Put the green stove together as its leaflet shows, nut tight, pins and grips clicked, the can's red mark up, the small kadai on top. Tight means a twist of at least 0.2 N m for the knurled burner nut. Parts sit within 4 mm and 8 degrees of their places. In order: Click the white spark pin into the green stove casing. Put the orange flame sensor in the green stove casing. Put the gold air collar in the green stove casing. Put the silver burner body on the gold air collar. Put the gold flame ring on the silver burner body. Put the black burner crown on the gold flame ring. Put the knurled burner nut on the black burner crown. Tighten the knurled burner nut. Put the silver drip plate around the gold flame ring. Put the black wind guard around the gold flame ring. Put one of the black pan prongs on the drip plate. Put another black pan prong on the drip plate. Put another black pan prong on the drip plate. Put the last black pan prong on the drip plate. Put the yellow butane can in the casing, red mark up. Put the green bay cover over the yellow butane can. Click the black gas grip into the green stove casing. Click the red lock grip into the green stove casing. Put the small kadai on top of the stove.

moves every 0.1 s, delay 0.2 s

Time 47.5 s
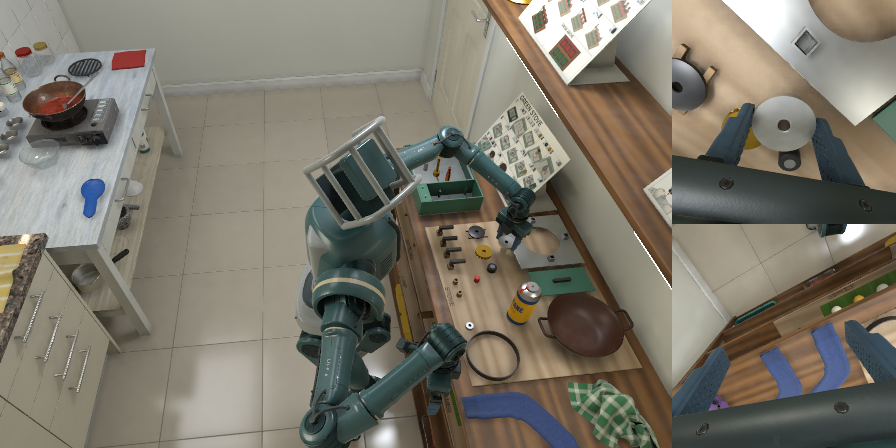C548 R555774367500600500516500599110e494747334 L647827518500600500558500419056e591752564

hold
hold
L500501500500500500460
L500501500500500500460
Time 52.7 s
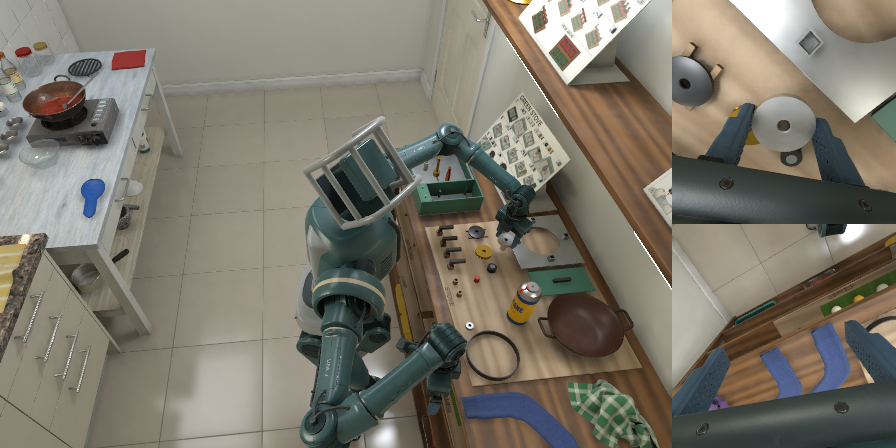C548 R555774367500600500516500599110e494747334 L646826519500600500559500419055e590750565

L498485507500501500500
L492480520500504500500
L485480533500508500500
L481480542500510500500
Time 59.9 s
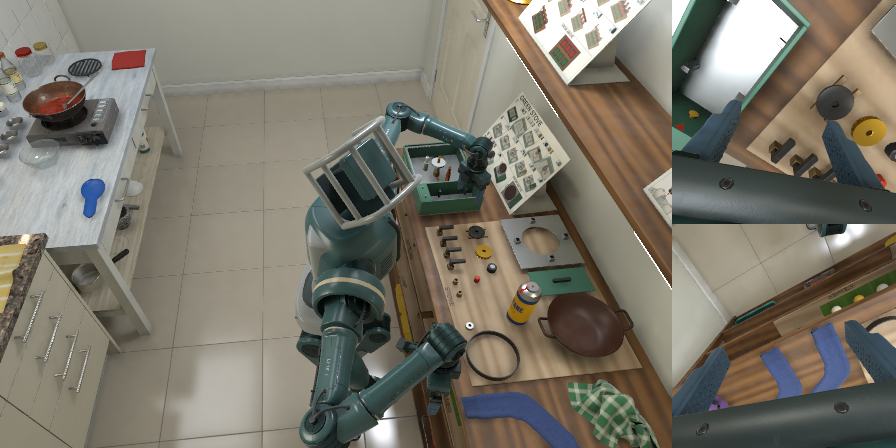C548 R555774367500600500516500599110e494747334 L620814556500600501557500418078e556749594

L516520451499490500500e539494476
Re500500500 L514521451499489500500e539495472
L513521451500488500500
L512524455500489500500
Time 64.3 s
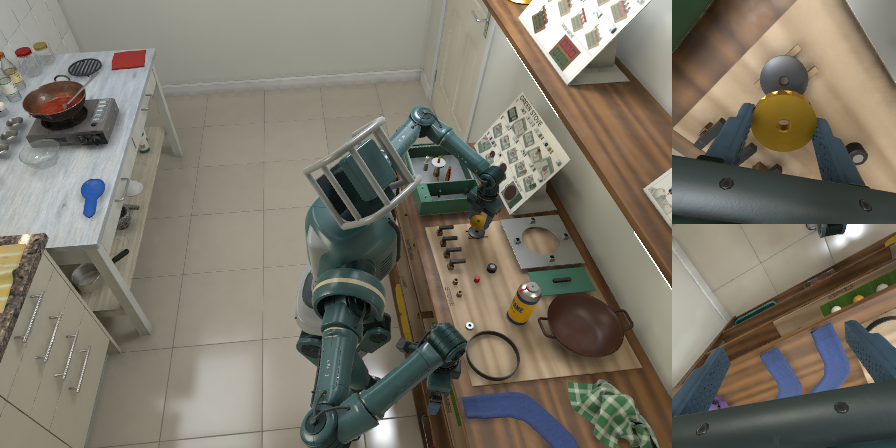C548 R555774367500600500516500599110e494748334 L624820543500600500564500423055e566748589

L486481550501508500500
L484485554500508501500
L484488556500507501500
L484491558501506500500
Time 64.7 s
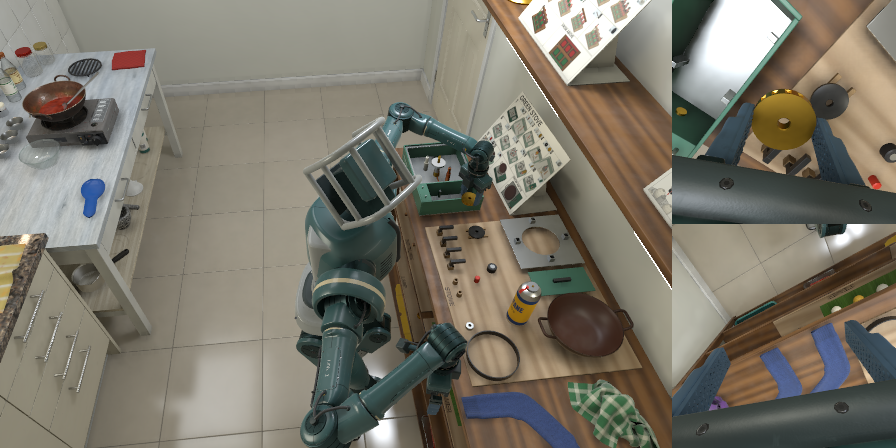C548 R555774367500600500516500599110e494748334 L618812564500600500553500415055e550752596

L484491556501506500500
L483491556500506500500
L483492556500506500500
L484494556501505500500
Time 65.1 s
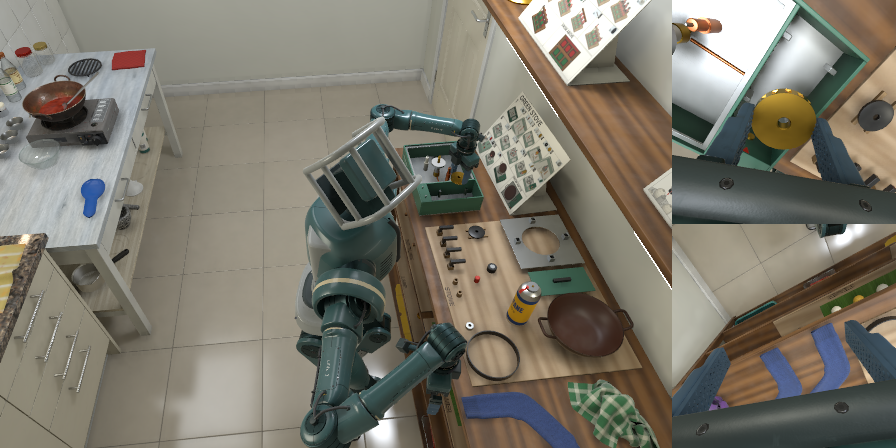C548 R555774367500600500516500599110e494748334 L611808587500600500546500411055e537756600

L486496555501505500500e488506500
L486496555501505500500e492507500
L485498552500504500500
L489508536
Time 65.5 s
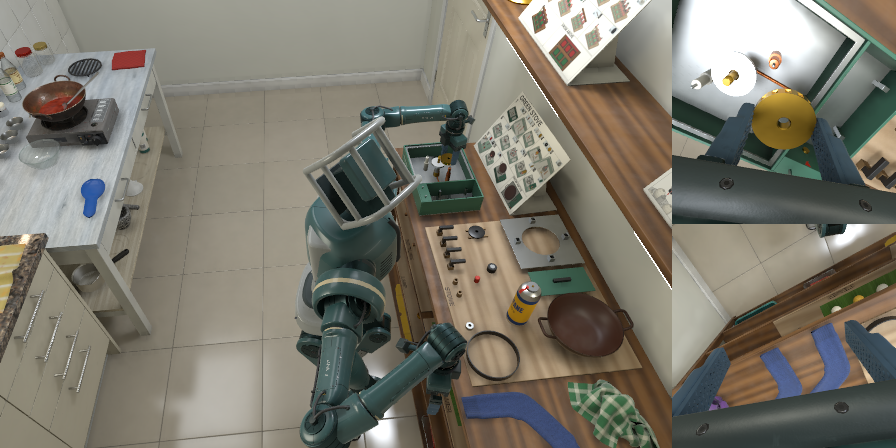C548 R555774367500600500516500599110e494747334 L605806611500600500539500408055e531759600

L495518519501501500500
L499521506
L500518501
L501511500
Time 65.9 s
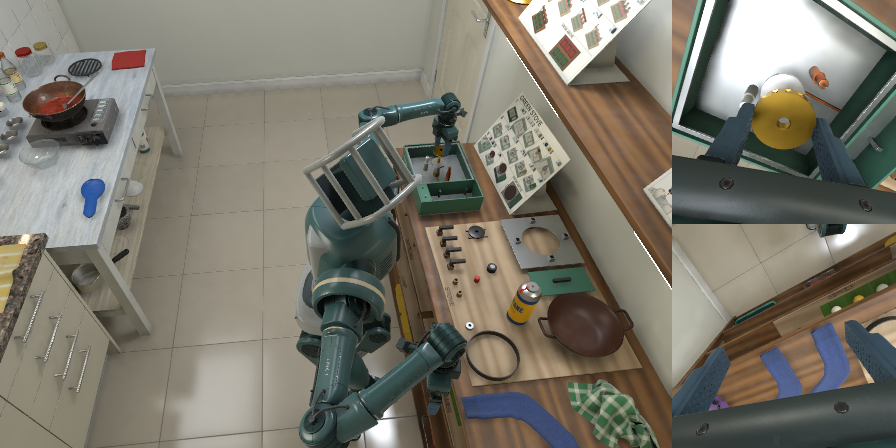C548 R555774367500600500516500599110e494747334 L602812621500600500537500407055e530759600

hold
hold
hold
L499502499500501500500
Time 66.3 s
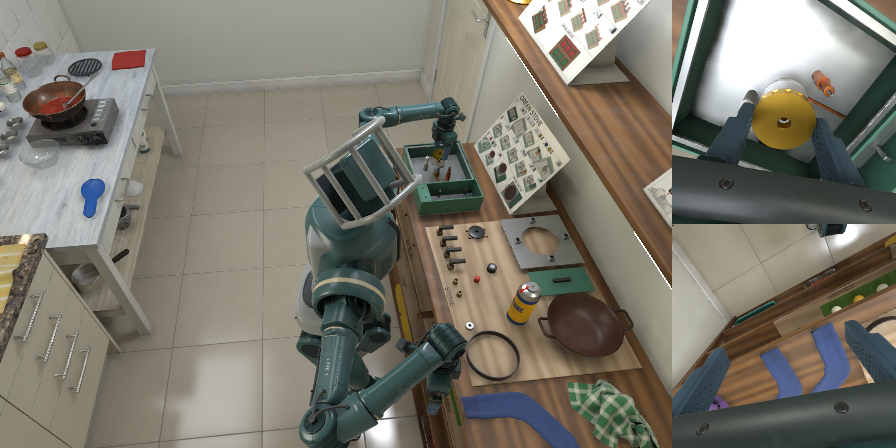C548 R555774367500600500516500599110e494747334 L602815621500600500537500407055e530759600

L498504499
L498506500
L499506500
hold
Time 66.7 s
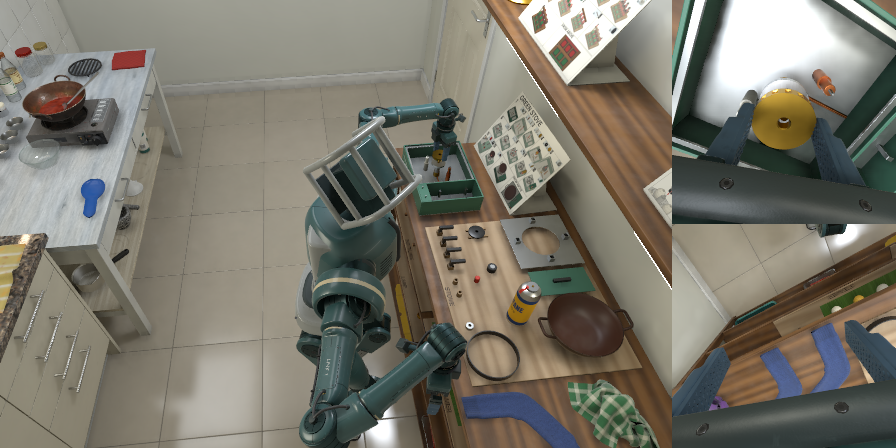C548 R555774367500600500516500599110e494747334 L602816621500600500536500407055e529759600

hold
hold
hold
L499506500
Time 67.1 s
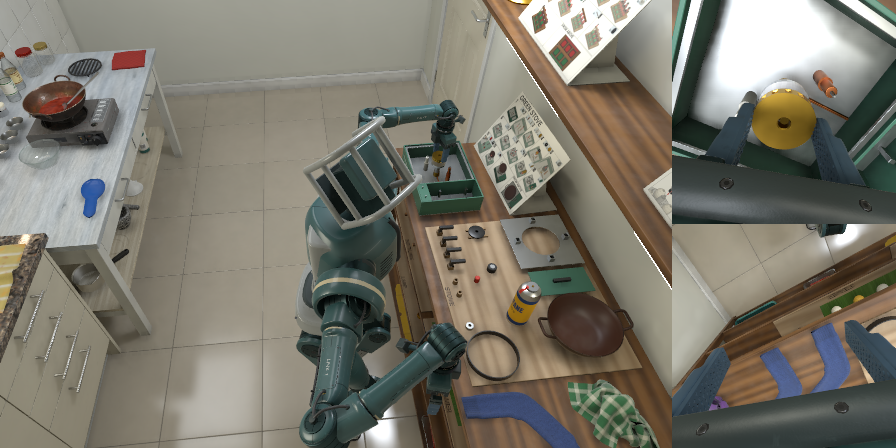C548 R555774367500600500516500599110e494747334 L602817621500600500536500407055e529759600

L499513500
L499515500
L499513500500500501515
L499507500
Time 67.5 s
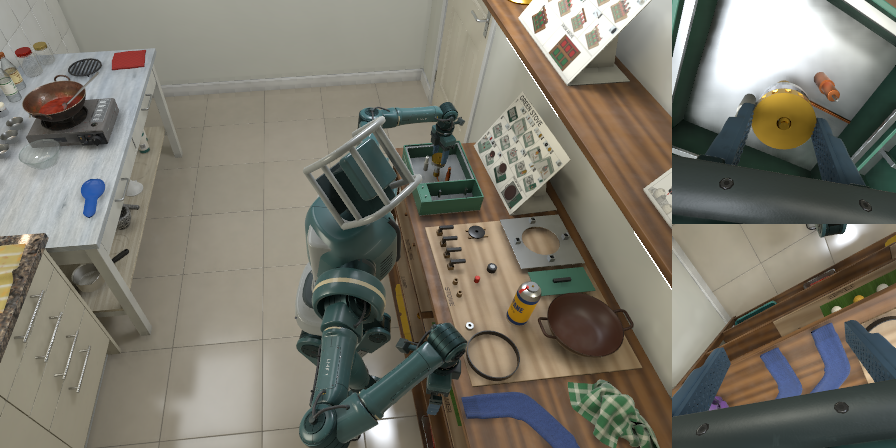C548 R555774367500600500516500599110e494747334 L602821621501600500536500407055e529759600

L500502500500500500500
hold
L500500500
hold
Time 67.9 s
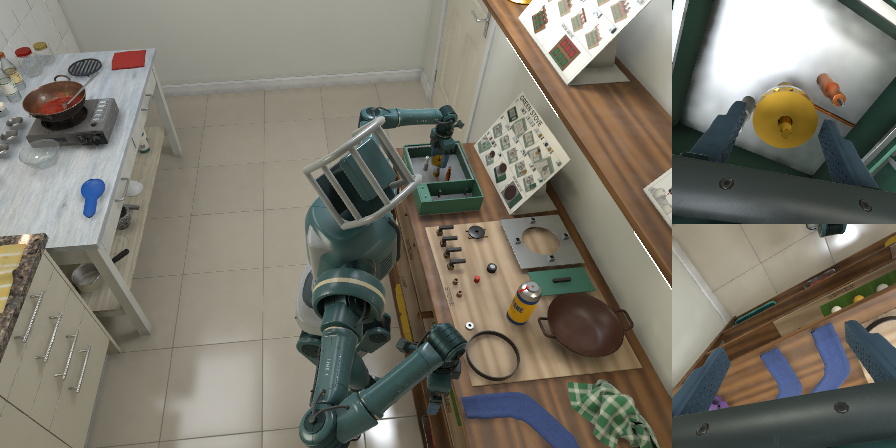C548 R555774367500600500516500599110e494747334 L601823621500600500536500407070e530759600

hold
hold
hold
L500501501
